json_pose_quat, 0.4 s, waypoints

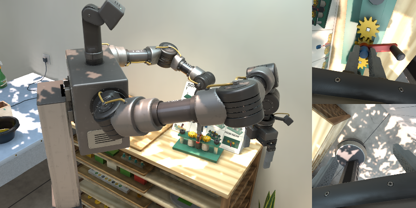R 532 -353 373, 0 0 -100, 0 -100 0, 110. L 583 171 128, 0 0 -100, -72 -70 0, 19. Base. Camera -67 -1075 1029, 27 84 -47, 95 -30 2
{"right": {"position": [0.532, -0.353, 0.373], "rotation": [0.000, -1.000, 0.000, 0.000], "gripper": 0.110}, "left": {"position": [0.583, 0.171, 0.128], "rotation": [0.001, -0.921, 0.390, 0.001], "gripper": 0.019}, "base": [0.000, 0.000, 0.000]}

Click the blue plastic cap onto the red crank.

{"right": {"position": [0.533, -0.353, 0.373]}, "left": {"position": [0.583, 0.171, 0.120], "gripper": 0.010}}
